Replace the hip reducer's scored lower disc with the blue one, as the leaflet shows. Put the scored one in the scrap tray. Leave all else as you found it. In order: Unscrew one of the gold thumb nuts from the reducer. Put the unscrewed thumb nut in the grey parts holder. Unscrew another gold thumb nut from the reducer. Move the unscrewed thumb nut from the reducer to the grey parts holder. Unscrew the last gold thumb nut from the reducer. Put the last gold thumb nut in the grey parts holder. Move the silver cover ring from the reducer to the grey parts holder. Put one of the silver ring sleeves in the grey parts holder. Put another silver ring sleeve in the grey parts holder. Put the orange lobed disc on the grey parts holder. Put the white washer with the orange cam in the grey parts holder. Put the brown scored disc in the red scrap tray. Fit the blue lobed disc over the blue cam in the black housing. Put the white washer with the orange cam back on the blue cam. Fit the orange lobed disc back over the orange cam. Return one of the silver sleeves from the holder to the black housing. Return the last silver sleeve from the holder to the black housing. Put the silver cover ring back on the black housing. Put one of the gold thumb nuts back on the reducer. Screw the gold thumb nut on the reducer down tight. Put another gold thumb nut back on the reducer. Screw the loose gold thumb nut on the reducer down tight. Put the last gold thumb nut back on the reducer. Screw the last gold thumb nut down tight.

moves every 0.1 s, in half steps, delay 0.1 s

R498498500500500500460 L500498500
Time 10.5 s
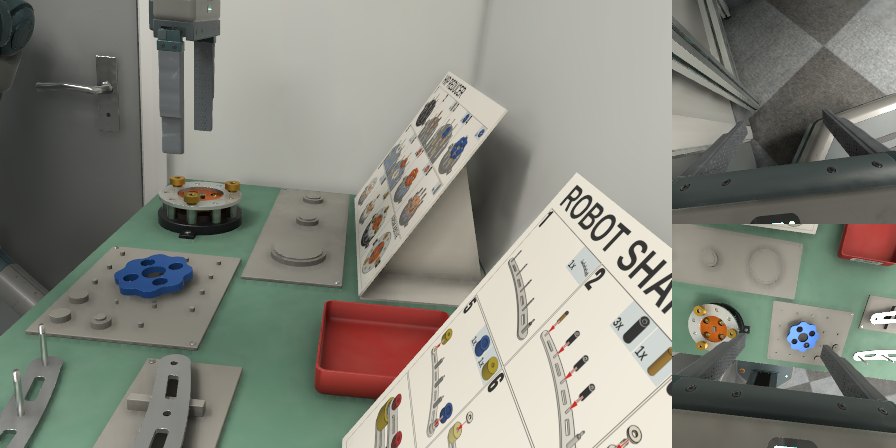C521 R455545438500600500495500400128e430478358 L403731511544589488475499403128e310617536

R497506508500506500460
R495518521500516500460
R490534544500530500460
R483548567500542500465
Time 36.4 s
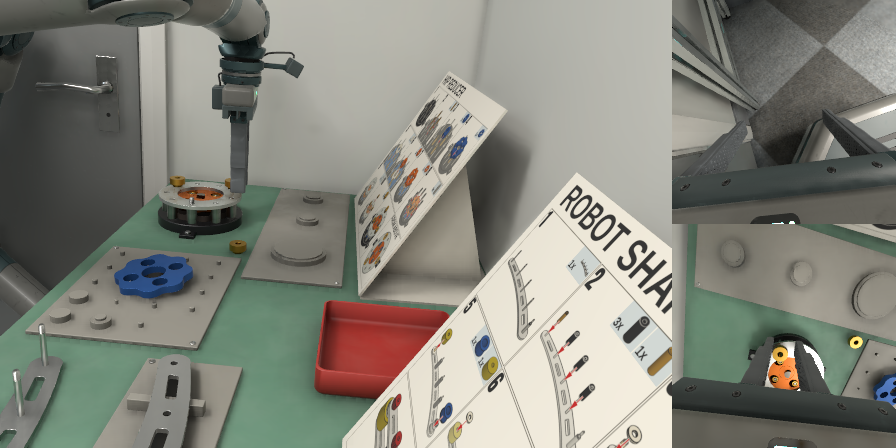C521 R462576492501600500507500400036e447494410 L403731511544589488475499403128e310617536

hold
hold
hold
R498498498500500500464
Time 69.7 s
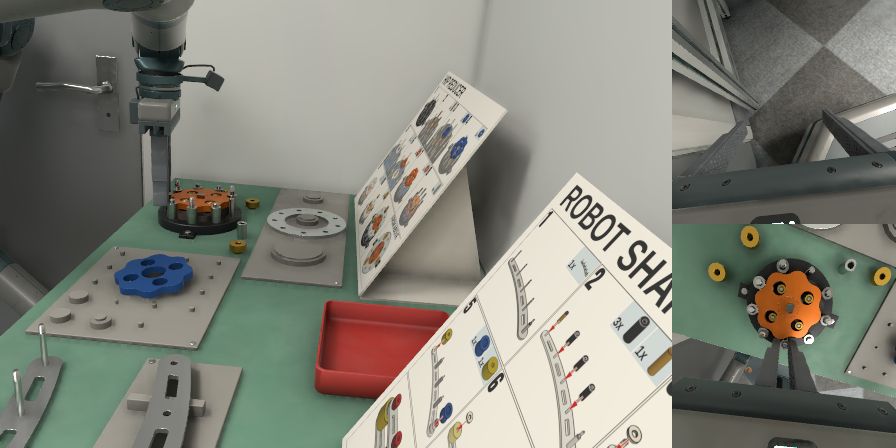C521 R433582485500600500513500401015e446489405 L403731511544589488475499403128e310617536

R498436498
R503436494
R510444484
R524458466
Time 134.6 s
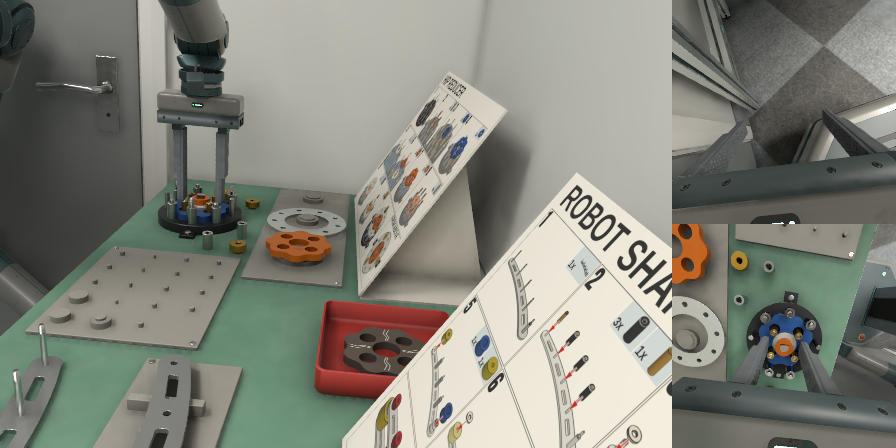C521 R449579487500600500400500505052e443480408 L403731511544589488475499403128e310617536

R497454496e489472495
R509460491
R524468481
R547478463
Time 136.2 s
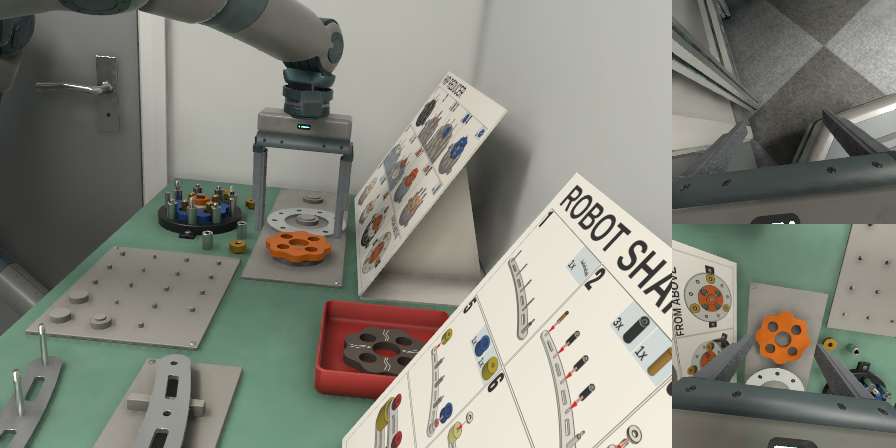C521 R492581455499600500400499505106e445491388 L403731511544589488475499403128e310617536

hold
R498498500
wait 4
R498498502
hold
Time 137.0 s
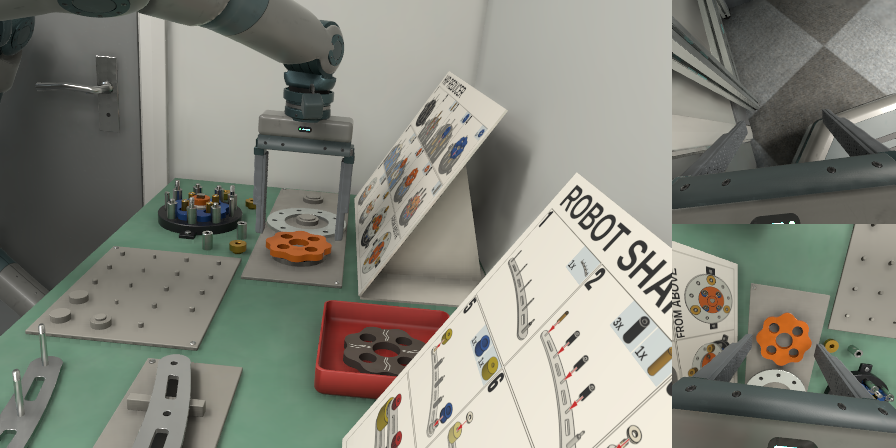C521 R493581455500600500400500505106e445491388 L403731511544589488475499403128e310617536

hold
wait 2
R498502498
R498506500
R498516500
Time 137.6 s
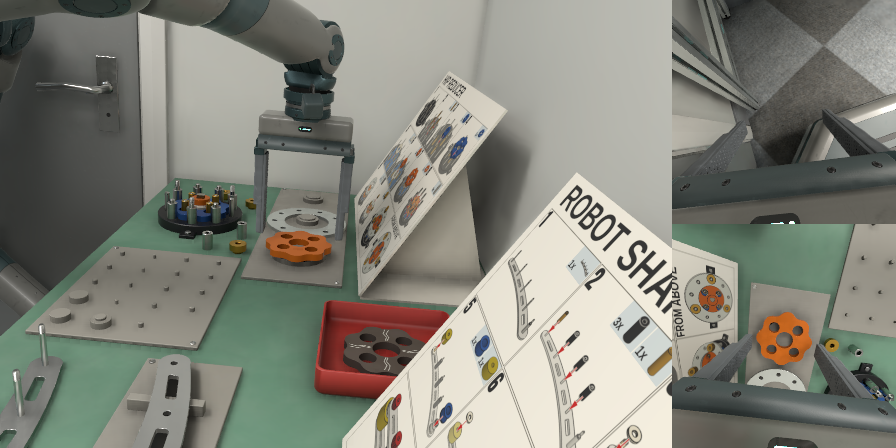C521 R493581455500600500400500505106e445491388 L403731511544589488475499403128e310617536

R498522500
R498522498
R498516498
hold
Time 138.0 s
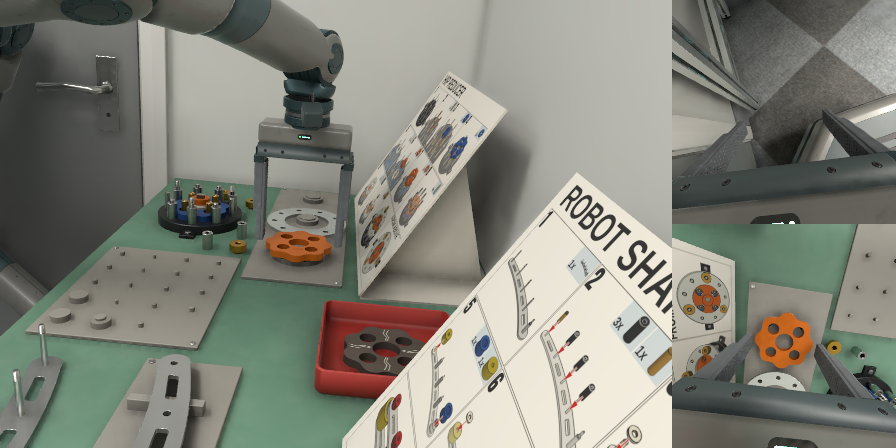C521 R493584455500600500400500505106e446493388 L403731511544589488475499403128e310617536

hold
hold
hold
R498498500500500500460
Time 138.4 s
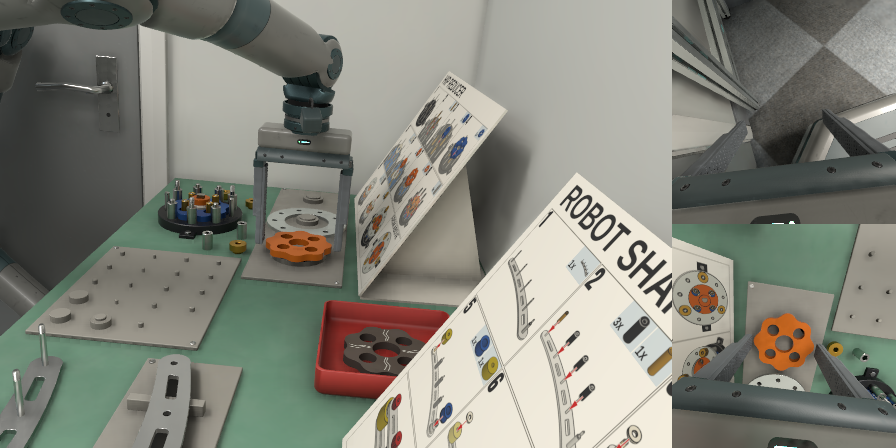C521 R492585455500600500400500505106e446494388 L403731511544589488475499403128e310617536

R498498500500500500460
R498498500500500500490
R498498500500500500490
R498494500500500500490
R498484500
R493468505
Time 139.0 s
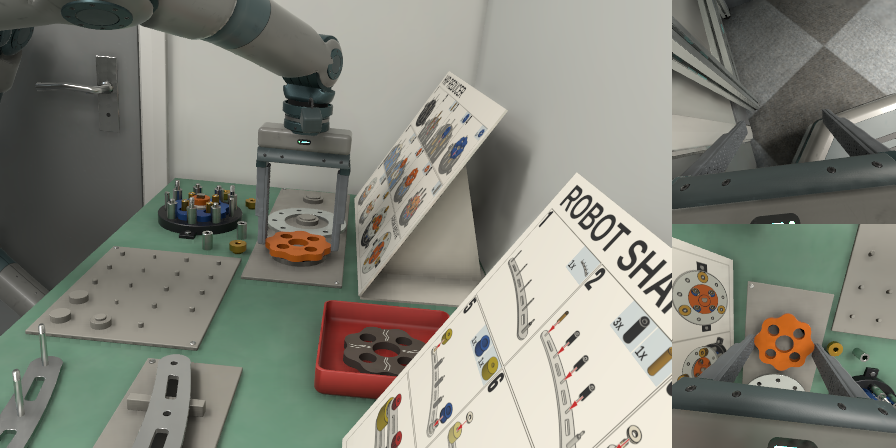C521 R492585455500600500400500505098e446494388 L403731511544589488475499403128e310617536

R482452513
R461442528
R440436545
R412442565e487446526
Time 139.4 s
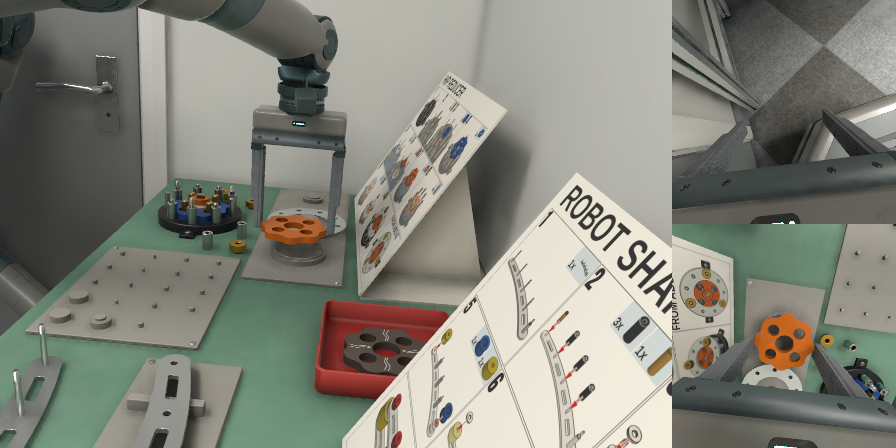C521 R488577459500600500400500505098e444488389 L403731511544589488475499403128e310617536

R388454584e487444540
R370470597e490450556
R361484604e491458566
R366494599
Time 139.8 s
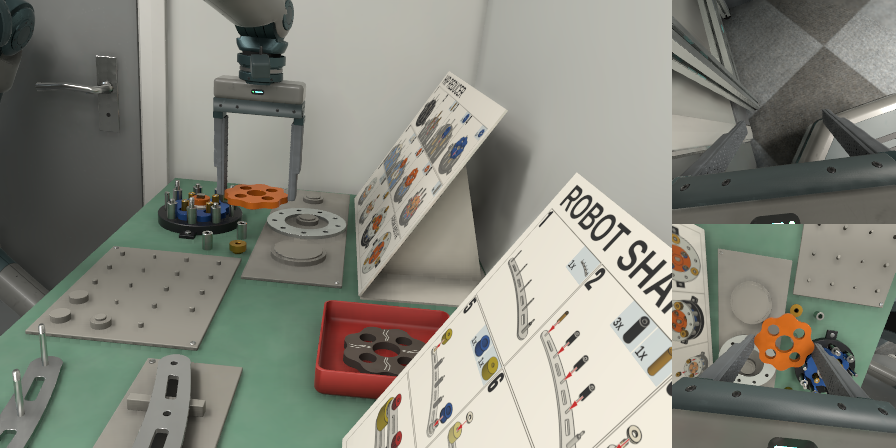C521 R469571474501600500400501505098e442479397 L403731511544589488475499403128e310617536

R379502587
R405506570
R428510550
R454508533
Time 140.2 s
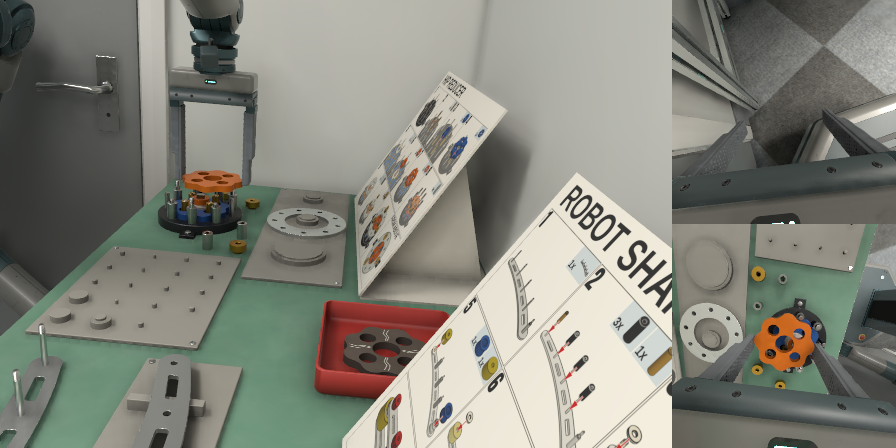C521 R452572486500600499400500505098e442476407 L403731511544589488475499403128e310617536

hold
hold
hold
hold
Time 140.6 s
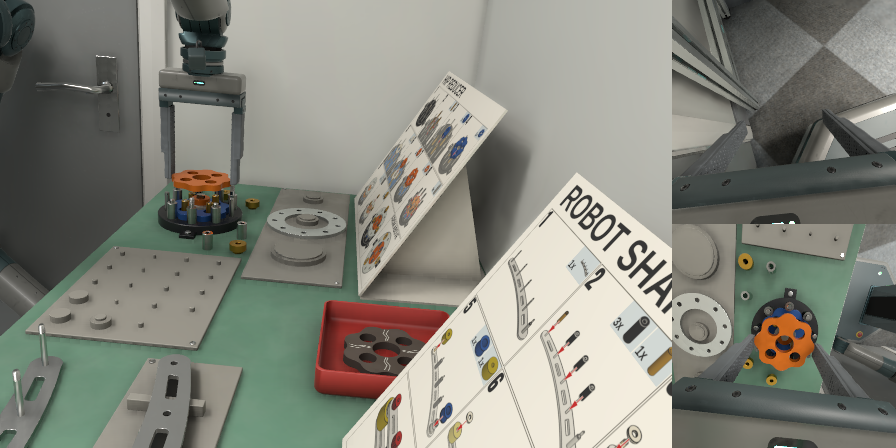C521 R449573489500600500400500505098e442476409 L403731511544589488475499403128e310617536

hold
hold
hold
R497498496
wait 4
R498504500
R498514500
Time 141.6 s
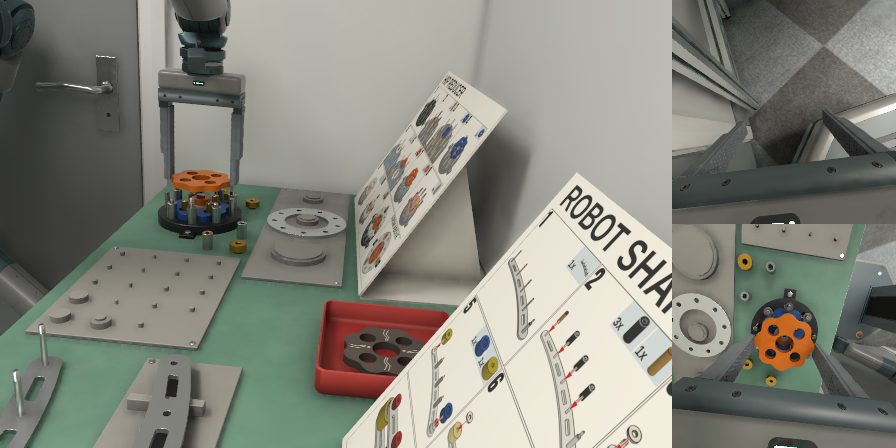C521 R449573488500600500400500505098e442476409 L403731511544589488475499403128e310617536

R498526500
R500534498
R500532498
R498522498
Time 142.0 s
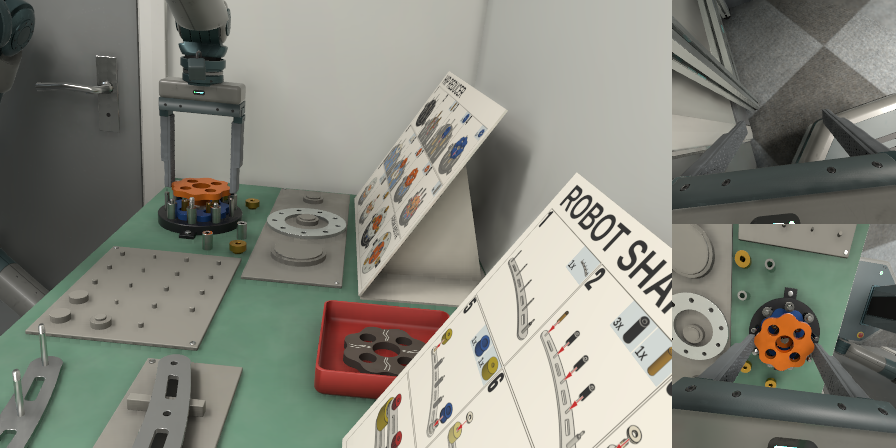C521 R449578488500600500400500505098e443479410 L403731511544589488475499403128e310617536

R498510498
hold
hold
R498500498
R496498499
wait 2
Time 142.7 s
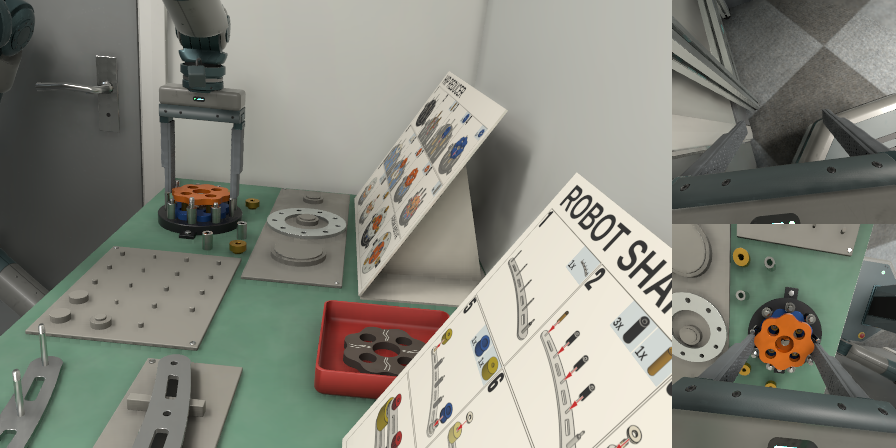C521 R449579489500600500400500505098e443480410 L403731511544589488475499403128e310617536

R497500496
hold
R500498498
hold
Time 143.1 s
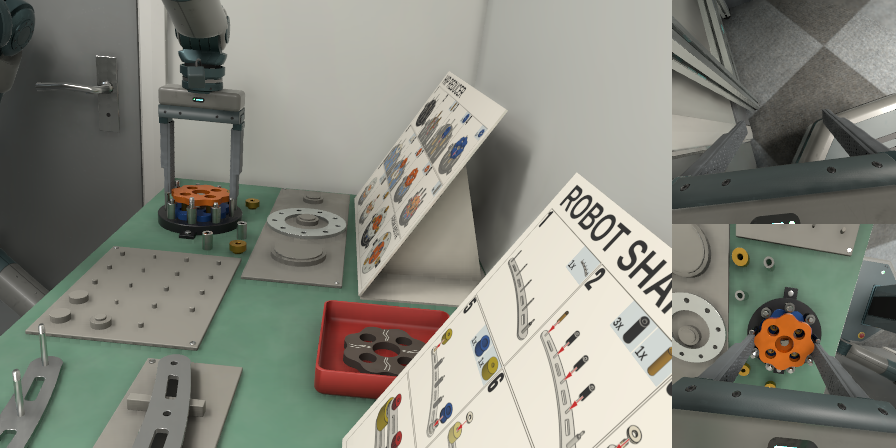C521 R449580488500600500400500505098e443480410 L403731511544589488475499403128e310617536

hold
R498498500
hold
hold
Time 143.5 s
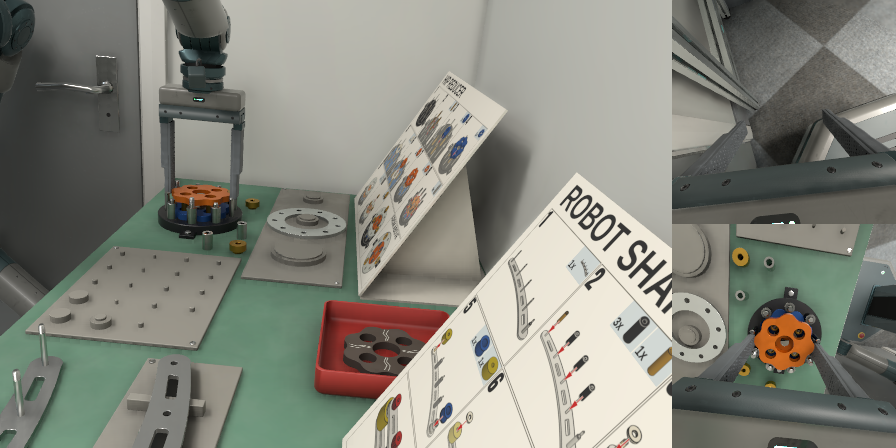C521 R449579489500600500400500505098e443480410 L403731511544589488475499403128e310617536

R498498498
R498500498
hold
R498500498
hold
